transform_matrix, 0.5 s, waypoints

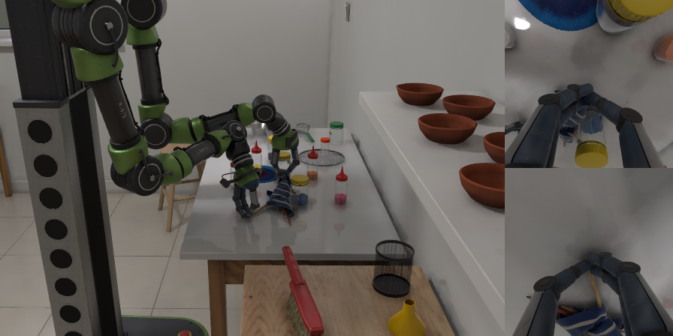R 383 70 16, 0 -1 -100, -67 74 -1, 0, tips 0 -6 143, 12 4 146, -12 7 146. L 493 266 62, 0 -5 -100, 95 32 -1, 0, tips 0 3 143, 12 -3 145, -12 -6 146. Base. Camera 507 -1347 728, -7 93 -37, 100 7 -1
right matrix: -0.742 -0.670 0.003 0.383 -0.670 0.742 -0.006 0.070 0.001 -0.006 -1.000 0.016; gripper: 0.000; thumb: 0.000 -0.006 0.143; index: 0.012 0.004 0.146; middle: -0.012 0.007 0.146
left matrix: -0.319 0.948 0.005 0.493 0.946 0.319 -0.050 0.266 -0.049 -0.011 -0.999 0.062; gripper: 0.000; thumb: 0.000 0.003 0.143; index: 0.012 -0.003 0.145; middle: -0.012 -0.006 0.146
base: 0.000 0.000 0.000

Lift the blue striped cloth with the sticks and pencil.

right matrix: -0.736 -0.676 0.002 0.382 -0.676 0.736 -0.006 0.070 0.002 -0.006 -1.000 0.013; thumb: 0.000 -0.004 0.143; index: 0.012 0.003 0.145; middle: -0.012 0.005 0.145
left matrix: -0.319 0.948 0.005 0.493 0.946 0.319 -0.050 0.266 -0.049 -0.012 -0.999 0.062; thumb: 0.000 -0.004 0.140; index: 0.012 0.003 0.142; middle: -0.012 0.003 0.142
